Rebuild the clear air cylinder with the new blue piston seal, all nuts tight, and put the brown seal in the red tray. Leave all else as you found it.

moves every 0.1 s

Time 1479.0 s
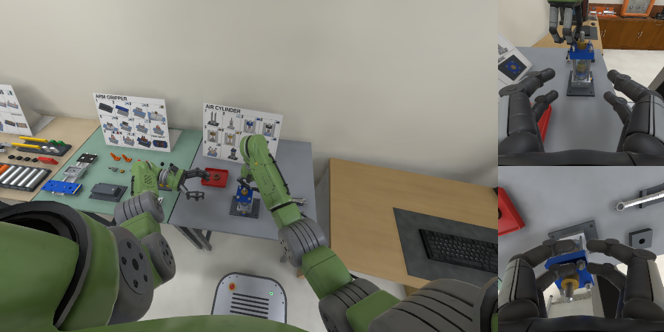C554 R506672349500600500592500460012t519486631i518515630m482515631r482485631e535619278 L453669348595526485485500401073t518544647i518456647m482457647r482544646e428617297

Rt500504500i500495500m500495500r500505500
Rt500503500i500495500m500495500r500500499
R501500498t500503500i500495500m500499500r500500499
Rt500504500i500495500m500500499
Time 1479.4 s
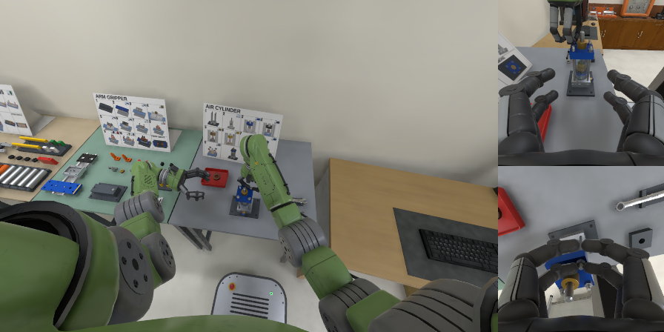C554 R506672349500600500592500460000t519492631i518508631m482511631r482487631e535619278 L453669348595526485485500401073t518544647i518456647m482457647r482544646e428617297

Rt500504500i500496500
Rt499501499i500497498m500496498r500503499
Rt499501497i500495496m500493497r500505497
Rt500502497i500494496m500492497r500506498
Rt500503498
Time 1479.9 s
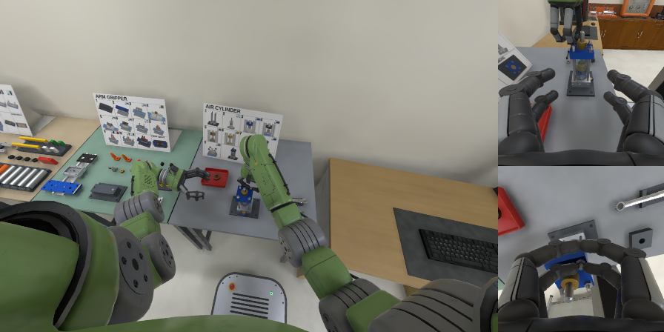C554 R506672349500600500592500460000t518493630i518505630m482511631r482487630e535619278 L453669348595526485485500401073t518544647i518456647m482457647r482544646e428617297

R501499498500504500500i500494497m500491496r500507497
R503500497500520500500t500504498i500494497r500508496
R505500496500537500500i500493496m500490495r500509495
R506500494500546500500t500505497i500492496m500489494r500510495
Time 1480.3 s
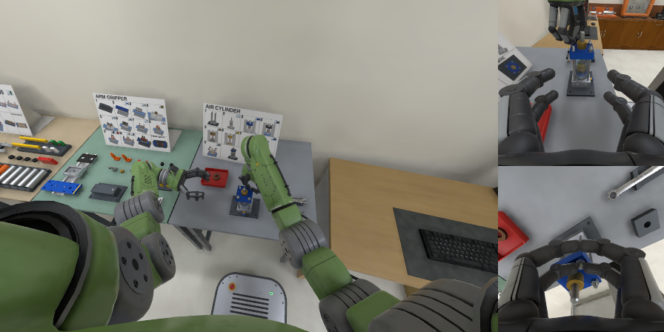C554 R507672348500600500572500431000t518493630i518505630m482511631r482487631e535620277 L453669348595526485485500401073t518544647i518456647m482457647r482544646e428617297

R505500493500549500500t500506497i500492495m500488494r500511494
R504500493500549500500i500491495r500512494
R503500493500546500500t500506496i500490494m500487493
R502500495500529500500t500507496m500486492r500513493
